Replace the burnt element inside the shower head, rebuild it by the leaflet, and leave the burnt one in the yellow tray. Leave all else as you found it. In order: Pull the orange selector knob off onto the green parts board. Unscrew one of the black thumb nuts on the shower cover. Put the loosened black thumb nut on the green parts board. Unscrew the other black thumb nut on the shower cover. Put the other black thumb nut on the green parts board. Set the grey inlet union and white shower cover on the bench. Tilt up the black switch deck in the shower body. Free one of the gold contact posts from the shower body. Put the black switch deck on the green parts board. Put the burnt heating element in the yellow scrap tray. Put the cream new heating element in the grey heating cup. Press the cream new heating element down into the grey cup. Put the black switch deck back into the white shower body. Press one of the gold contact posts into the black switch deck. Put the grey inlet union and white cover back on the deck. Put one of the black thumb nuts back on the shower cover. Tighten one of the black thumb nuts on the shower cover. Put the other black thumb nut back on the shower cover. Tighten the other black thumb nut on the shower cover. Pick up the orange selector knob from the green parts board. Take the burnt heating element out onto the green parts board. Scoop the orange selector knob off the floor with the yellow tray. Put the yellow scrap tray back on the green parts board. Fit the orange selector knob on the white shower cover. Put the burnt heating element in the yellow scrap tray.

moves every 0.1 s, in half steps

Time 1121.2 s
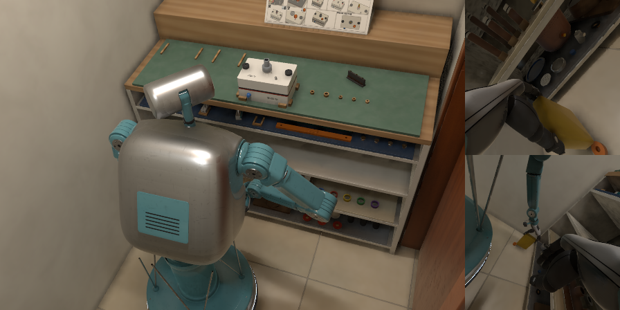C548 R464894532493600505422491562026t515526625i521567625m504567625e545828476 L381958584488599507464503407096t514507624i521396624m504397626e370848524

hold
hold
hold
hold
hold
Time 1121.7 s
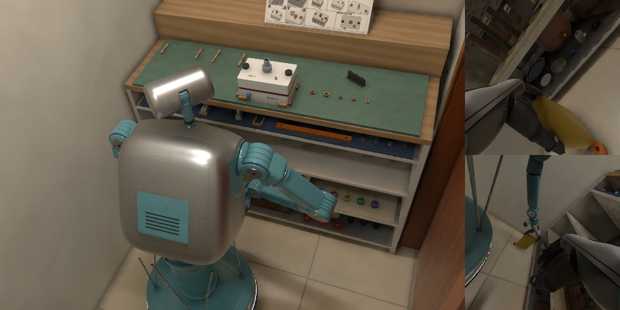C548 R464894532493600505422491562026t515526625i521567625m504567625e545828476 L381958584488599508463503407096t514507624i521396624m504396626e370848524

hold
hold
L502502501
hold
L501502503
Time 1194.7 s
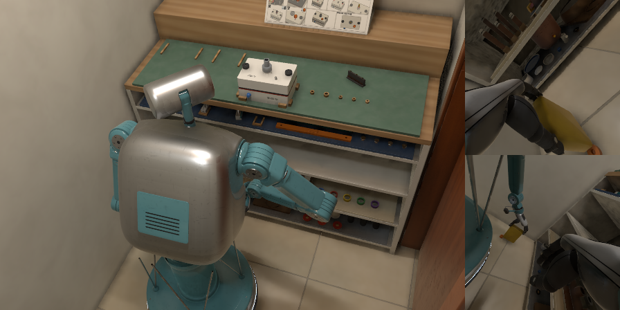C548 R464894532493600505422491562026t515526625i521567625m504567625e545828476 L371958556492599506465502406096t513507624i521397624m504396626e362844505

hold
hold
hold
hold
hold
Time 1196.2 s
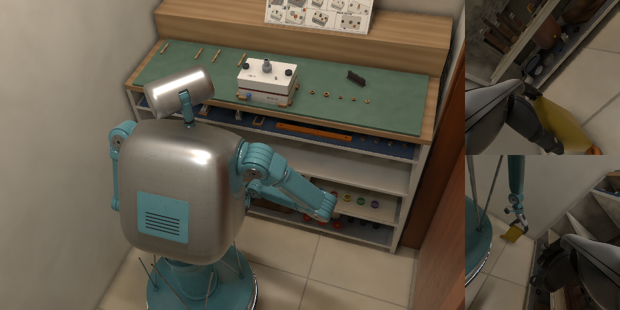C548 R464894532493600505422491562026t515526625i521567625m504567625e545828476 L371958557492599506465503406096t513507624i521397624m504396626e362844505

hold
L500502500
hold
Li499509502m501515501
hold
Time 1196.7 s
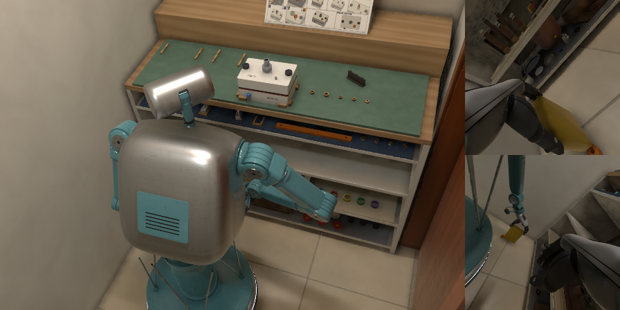C548 R464894532493600505422491562026t515526625i521567625m504567625e545828476 L371958557492599506465503406096t513507624i521397624m504396626e362844505

hold
hold
hold
hold
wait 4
L500502500
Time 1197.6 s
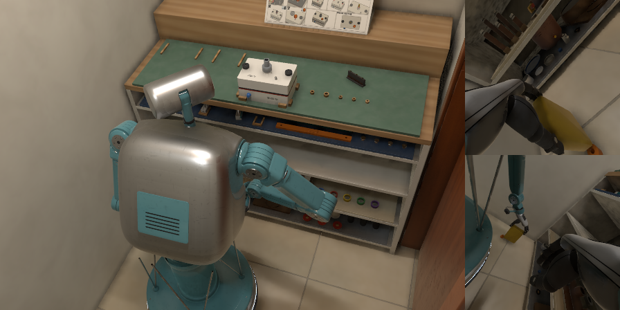C548 R464894532493600505422491562026t515526625i521567625m504567625e545828476 L371958557492599507465503406096t513507624i521397623m504396626e362844505

hold
hold
hold
hold
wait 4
L500502500
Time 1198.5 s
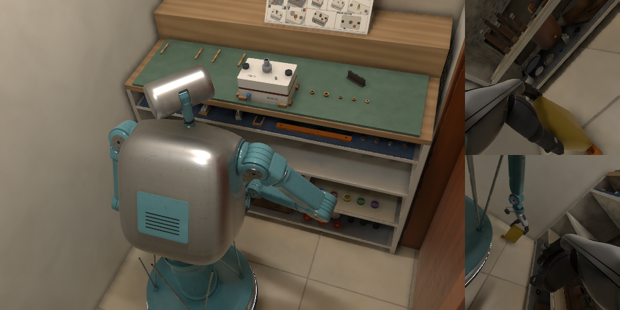C548 R464894532493600505422491562026t515526625i521567625m504567625e545828476 L371958557492599507465503406096t513507624i521397623m504396626e362844506

hold
hold
hold
hold
hold
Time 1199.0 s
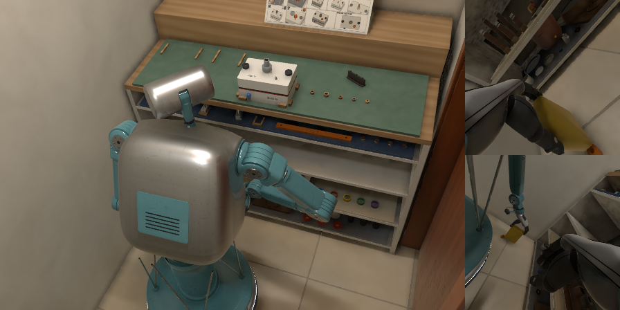C548 R464894532493600505422491562026t515526625i521567625m504567625e545828476 L371958557492599507465503406096t513507624i521397623m504396626e362845506

hold
L505512512
L511522523
L509518522
hold
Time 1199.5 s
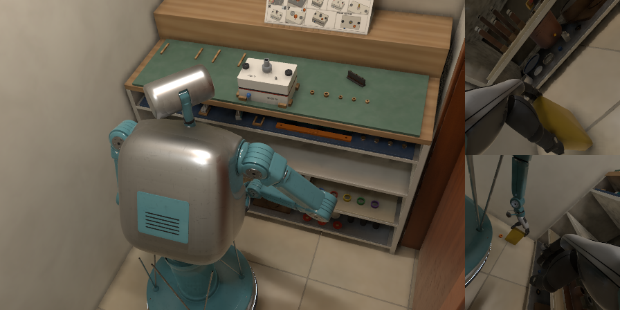C548 R464894532493600505422491562026t515526625i521567625m504567625e545828476 L372961561492599507465503406096t513507624i521397623m504396626e365846512

hold
hold
hold
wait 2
L504494500
L507486499501498503500
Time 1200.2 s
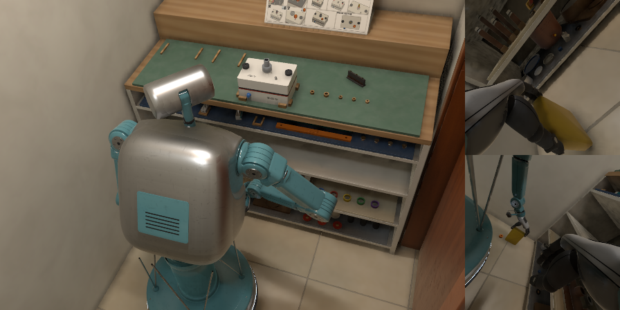C548 R464894532493600505422491562026t515526625i521567625m504567625e545828476 L373960561492599507465503406096t513507624i521397623m504396626e365846512

L509476500
L512472499502498505500
L518476495
L522482491503500504500
L523486489
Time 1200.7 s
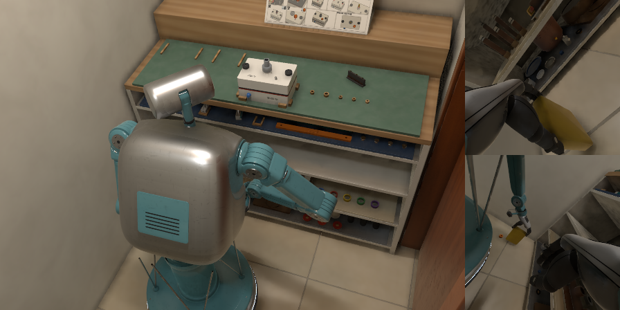C548 R464894532493600505422491562026t515526625i521567625m504567625e545828476 L377954559488599508466503406096t513507624i521397623m505396626e367844501

L527490486501500503500
L525492490
L520494492
L509496495
L503498499
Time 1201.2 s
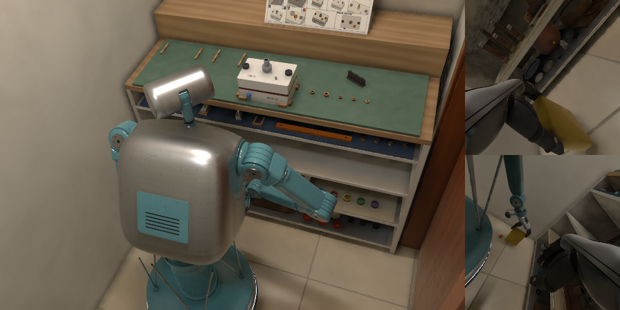C548 R464894532493600505422491562026t515526625i521567625m504567625e545828476 L381953557487599508466503406096t513507624i521397623m505396626e371843497

hold
hold
B499500500
B490501500
B477502500
B466503500
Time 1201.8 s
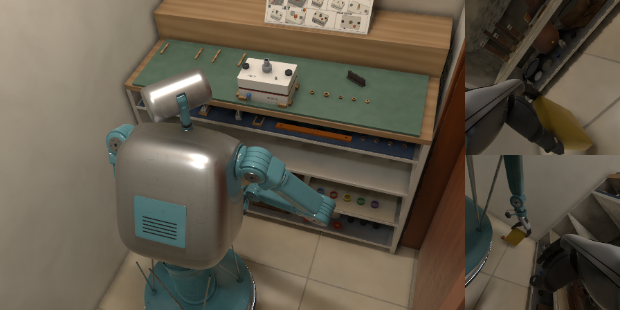C548 R462894526493600505422491562026t515526625i521567625m504567625e543828472 L379953552487599508466503406096t513507624i521397623m505396626e370844493

B465503500
B475502500
hold
hold
hold
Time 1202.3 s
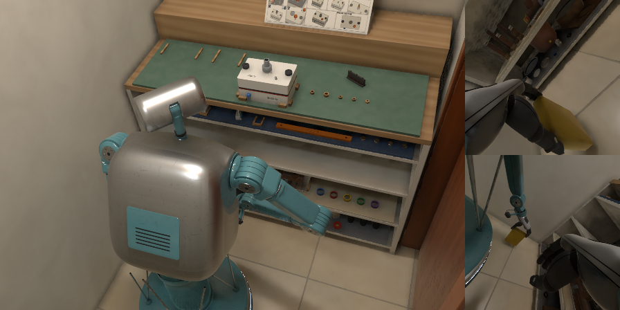C548 R458894518493600505422491562026t515526625i521567625m504567625e539828462 L375953544487599508466503406096t513507624i521397623m505396626e365843483

Lt499478503i501509502m499515501
hold
hold
L503502499
L504506497
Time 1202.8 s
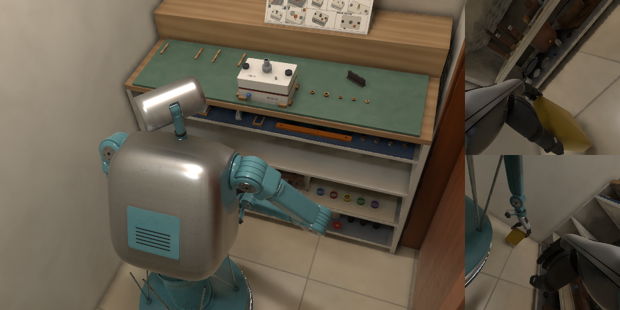C548 R458894518493600505422491562026t515526625i521567625m504567625e539828462 L376953544487599508466503406096t512507624i522396623m504396626e366844483

L506510496
L508514497500502500500
L508516497
L505514498
L501516498
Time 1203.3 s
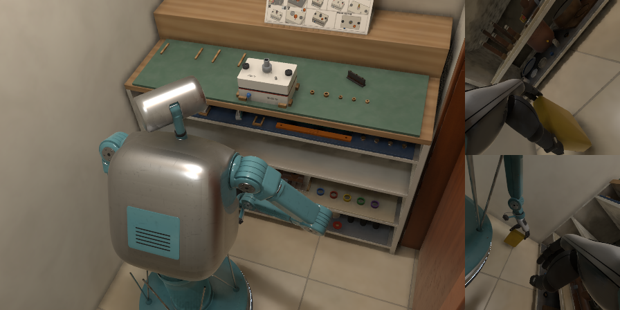C548 R458894518493600505422491562026t515526625i521567625m504567625e539828462 L377957543487599508465503406096t512507624i522396623m504396626e368845487

L500518500
L499518502
L497516501
L491508505
L488502507
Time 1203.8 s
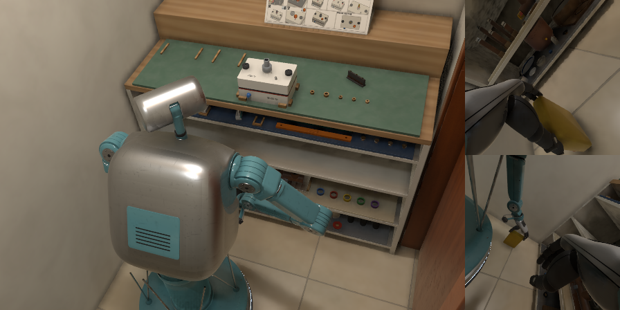C548 R458894518493600505422491562026t515526625i521567625m504567625e539828462 L376960544487599508465503406096t512507624i522396623m504396626e369847493

L484500506
L482500505t501478503i499509502m500515501
L481498506
L481498506
L481500506
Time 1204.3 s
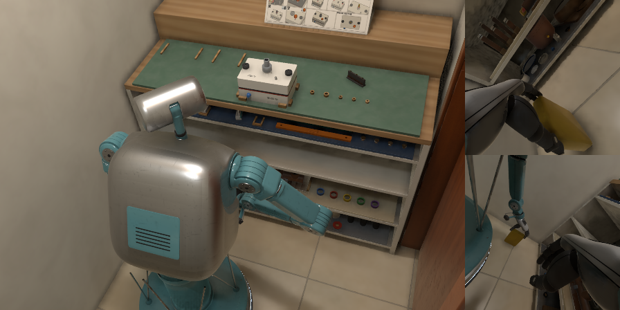C548 R458894518493600505422491562026t515526625i521567625m504567625e539828462 L371960545487599508465503406096t513507624i521396623m504396626e365847494

L481502506
L483500507
L482500505
L482500505
L484502506
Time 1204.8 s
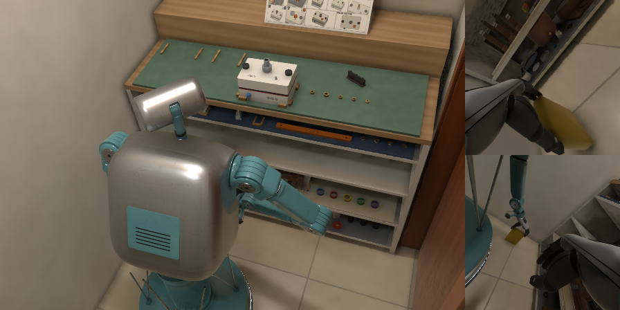C548 R458894518493600505422491562026t515526625i521567625m504567625e539828462 L367960547487599508465503406096t513507624i521396623m504396626e362847496

L486502506
L490500506
L496500503
hold
L500500500
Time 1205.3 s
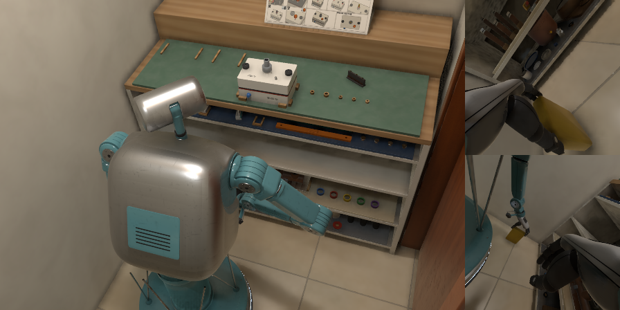C548 R458894518493600505422491562026t515526625i521567625m504567625e539828462 L365961548487599508465503406096t513507624i521396623m504396626e361847497

hold
hold
Lt499478503m501515501
hold
hold
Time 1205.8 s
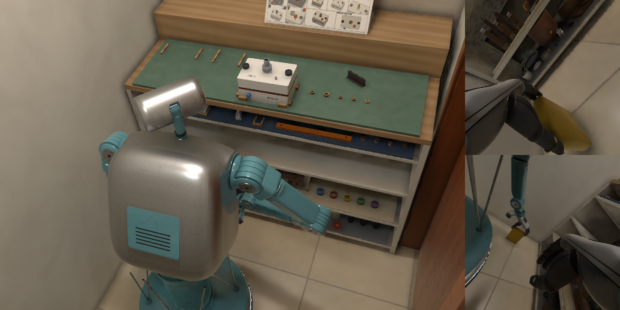C548 R458894518493600505422491562026t515526625i521567625m504567625e539828462 L365961548487599508465503406096t512507624i521396623m504396626e361847497

hold
hold
hold
hold
hold
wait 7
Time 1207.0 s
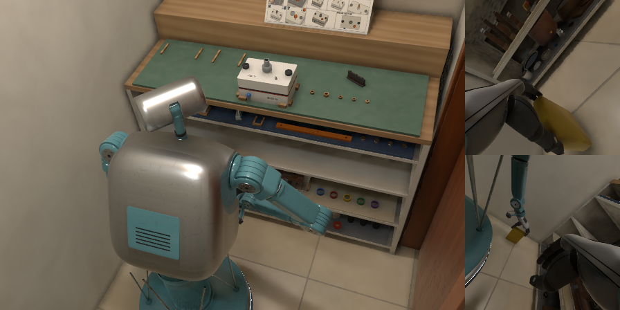C548 R458894518493600505422491562026t515526625i521567625m504567625e539828462 L365961548487599508465503406096t512507624i521396623m504396626e361847497

hold
hold
hold
hold
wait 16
B500501500
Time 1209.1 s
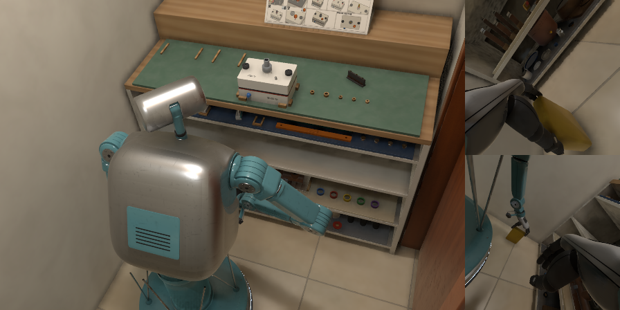C548 R458894518493600505422491562026t515526625i521567625m504567625e539828462 L365961548487599508465503406096t512507624i521396623m504396626e361847497

B500503500
B500505500
B500507500
B500509500
B500511500
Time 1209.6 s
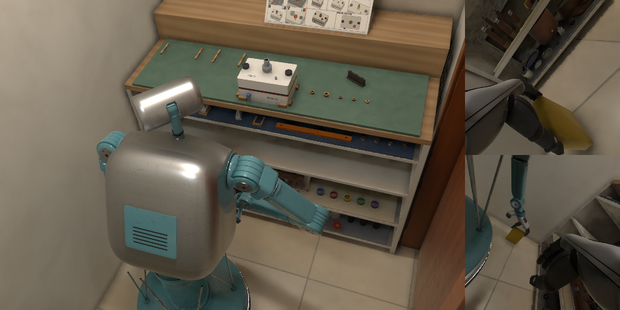C548 R455894519493600505422491562026t515526625i521567625m504567625e536828463 L363960549487599508465503406096t512507624i521396623m504396626e358847498

B500512500
B500513500
B500514500
B500515500
B500515500
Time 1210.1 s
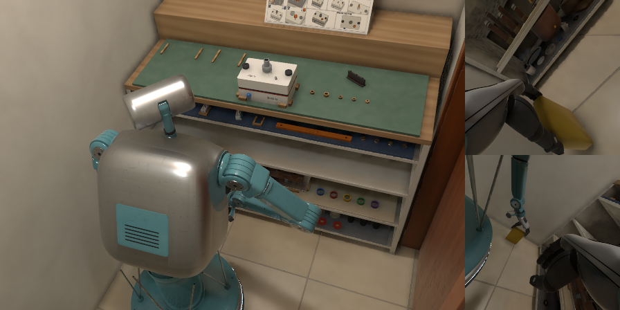C548 R448894522493600505422491562026t515526625i521567625m504567625e529828466 L356960551487599508465503406096t512507624i521396623m504396626e351847501

B500516500
Lt501478503i500510503m499515501 B500516500
B500516500
B500515500
B500515500
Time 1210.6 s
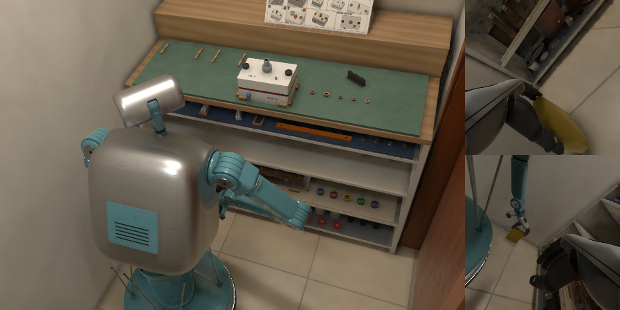C548 R440894524493600505422491562026t515526625i521567625m504567625e521828468 L347961554487599508465503406096t513507624i521396624m503396626e343847503

B500514500
B500513500
B500512500
L500500500502500501500 B500510500
B500509500
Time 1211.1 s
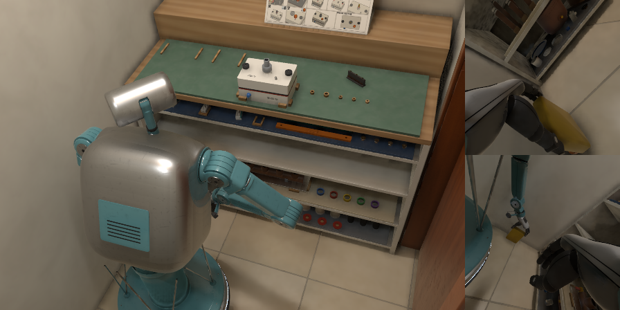C548 R434894526493600505422491562026t515526625i521567625m504567625e514828471 L341961556487599508465503406096t513507624i521395624m503396626e337847506

B500507500
B500505500
Lt499478503m501515501 B500503500
hold
hold
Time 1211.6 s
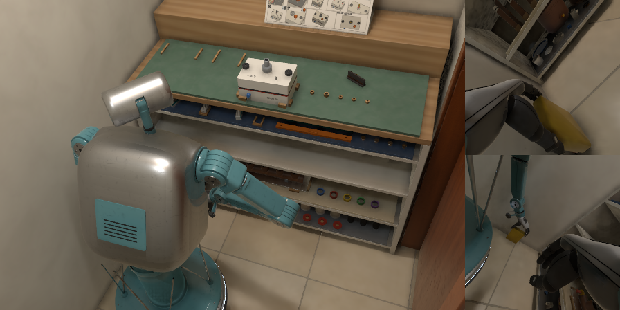C548 R432894527493600505422491562026t515526625i521567625m504567625e512828471 L339961557487599509465504406096t513507624i521395624m504396626e335847506

hold
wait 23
L497500501501500503500
hold
L499498502
L499498502
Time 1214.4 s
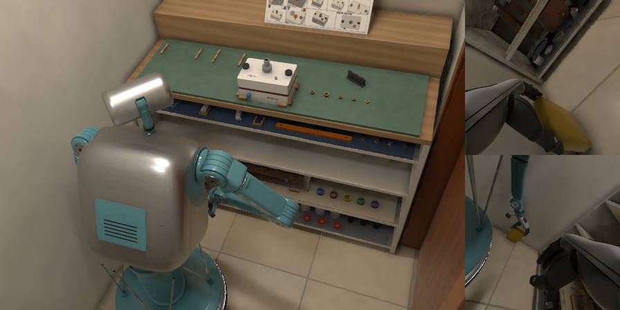C548 R432894527493600505422491562026t515526625i521567625m504567625e512828471 L338961557486599509465504406096t513507624i521395624m504396626e335847506

L499500502501500503500
hold
L499500502
L497500501
hold
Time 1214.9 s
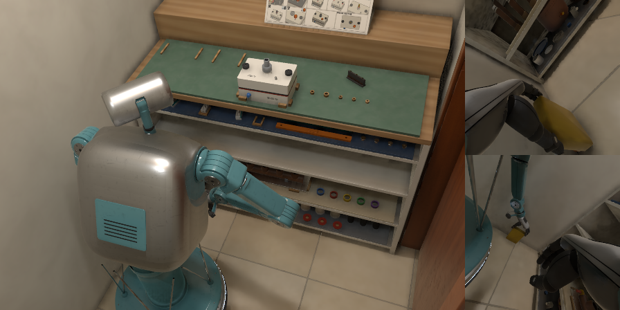C548 R432894527493600505422491562026t515526625i521567625m504567625e512828471 L338961557485598509465504406096t513507624i521395624m504396626e336847507

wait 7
L498500499
L498500499501500503500
L498500499
L498500499501500503500
hold
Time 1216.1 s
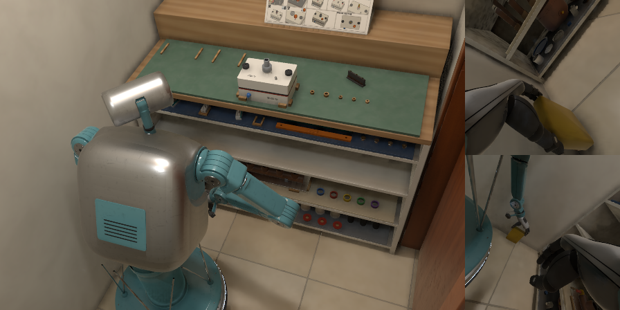C548 R432894527493600505422491562026t515526625i521567625m504567625e512828471 L337961557484598510465504406096t513507624i521395624m504396627e336847506

L500502500501500503500
L497502501
L497502501501500503500
hold
L500500500503500504500
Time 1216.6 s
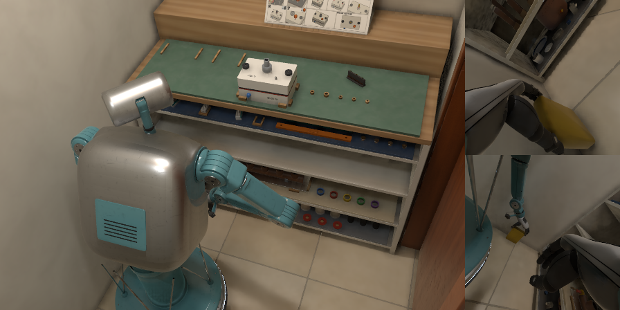C548 R432894527493600505422491562026t515526625i521567625m504567625e512828471 L337961557482598510465504406096t513507624i521395624m504396627e337847507

hold
L498500499
hold
hold
hold
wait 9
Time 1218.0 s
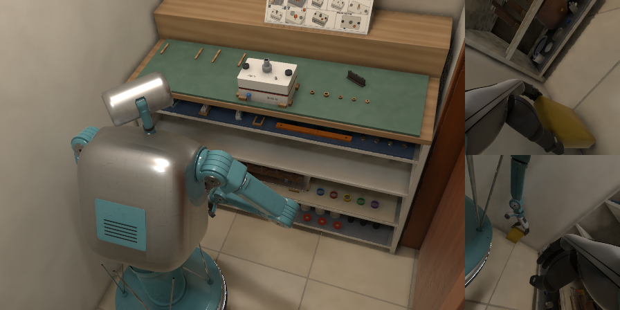C548 R432894527493600505422491562026t515526625i521567625m504567625e512828471 L336961557481598511465504406096t513507624i521395624m504396627e337847507

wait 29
L499500502
L499500502501500503500
L497500501
L497502501501500503500
hold
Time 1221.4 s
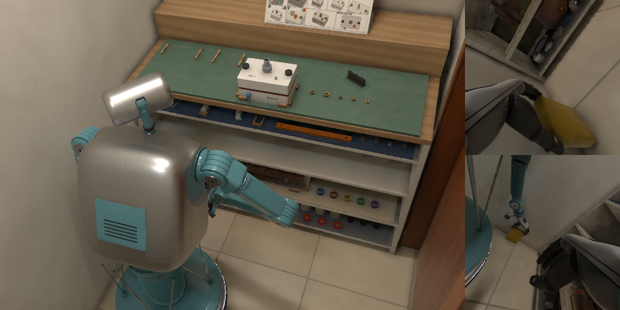C548 R432894527493600505422491562026t515526625i521567625m504567625e512828471 L336961557480597512465504406096t513507624i521395624m504396627e338847508

L499500502501500503500
L497500501
L496500500500502504500i501510503
L497502501
L500502500501500503500
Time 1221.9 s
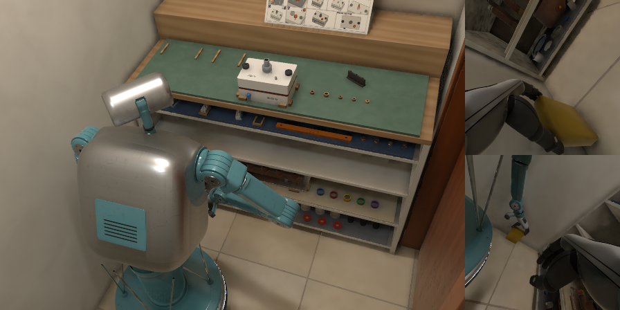C548 R432894527493600505422491562026t515526625i521567625m504567625e512828471 L335962558478597512464504407096t513507624i521394624m505396627e338847508

L499502502
L499502502501500503500
hold
hold
hold
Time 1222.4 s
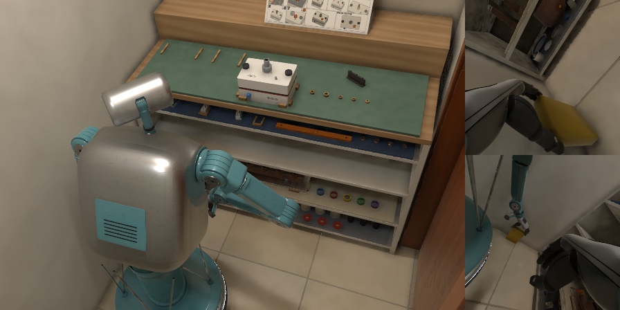C548 R432894527493600505422491562026t515526625i521567625m504567625e512828471 L335962558477596513465504407096t513507624i521394624m505396627e339848509

hold
hold
hold
hold
hold
